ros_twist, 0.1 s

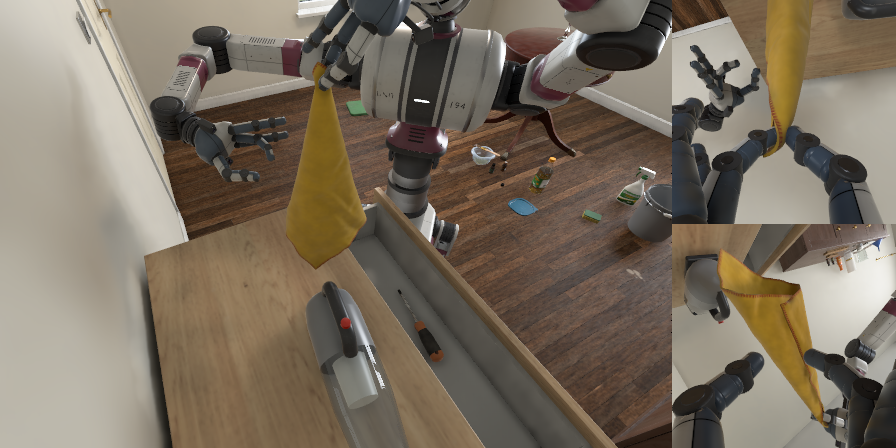R 470 -279 403, 16 97 -19, -93 21 29, 36, tips 0 -28 145, 23 103 129, 0 26 147, -23 103 129. L 498 -119 618, 26 -52 -81, 90 44 0, 0, tips 0 9 146, 23 -78 145, 0 -6 148, -23 -83 144. Camera 962 45 826, -65 -21 -73, -31 95 0

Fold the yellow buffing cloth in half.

right_twist: {linear: {x: 0.010, y: 0.008, z: -0.002}, angular: {x: -0.09, y: -0.35, z: 0.09}}
right_gripper: {position: 0.036}
right_thumb: {thumb_x: 0.000, thumb_y: 0.000, thumb_z: 0.000}
right_index: {index_x: 0.000, index_y: 0.000, index_z: 0.000}
right_middle: {middle_x: 0.000, middle_y: 0.000, middle_z: 0.000}
right_ring: {ring_x: 0.000, ring_y: 0.000, ring_z: 0.000}
left_twist: {linear: {x: 0.000, y: 0.000, z: 0.000}, angular: {x: 0.02, y: 0.01, z: 0.08}}
left_gripper: {position: 0.000}
left_thumb: {thumb_x: 0.000, thumb_y: 0.000, thumb_z: 0.000}
left_index: {index_x: 0.000, index_y: 0.000, index_z: 0.000}
left_middle: {middle_x: 0.000, middle_y: 0.000, middle_z: 0.000}
left_ring: {ring_x: 0.000, ring_y: 0.000, ring_z: 0.000}
